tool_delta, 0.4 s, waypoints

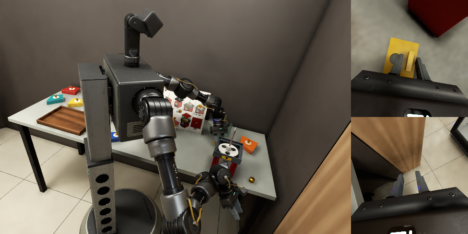R 384 800 541, 53 78 -33, -53 0 -85, 32. L 397 818 1045, 14 82 -55, -97 0 -24, 33. Base. Camera 841, 7 52 85, 99 -13 0

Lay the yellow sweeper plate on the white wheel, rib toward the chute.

R500500500 L500500500500500500467 B500500500
